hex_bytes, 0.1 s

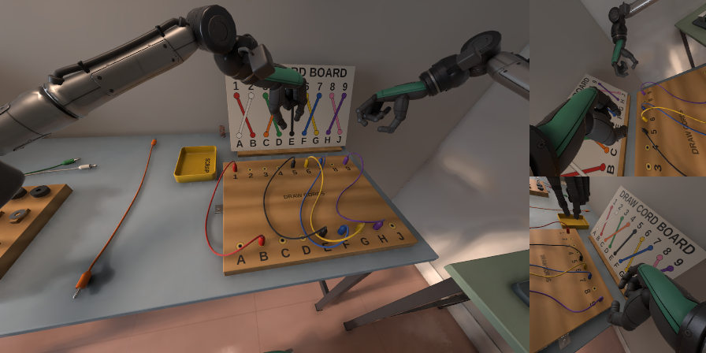R 303 223 439, -19 96 -18, -75 -2 66, 14, tips 17 27 107, 17 67 108, 6 43 74, -10 40 65, -21 40 59. L 69 180 384, 25 95 16, -82 30 -49, 12, tips 16 -28 124, 15 -65 125, 6 -43 74, -10 -40 66, -21 -39 60. Base. Camera 1165, 4 69 73, 100 -6 0

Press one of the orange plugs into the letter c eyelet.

8307E67AE800800800DA7800800800800800800800800800800800800800800800800800800800800800E19800800800800800800800800800800800800800800800800800800
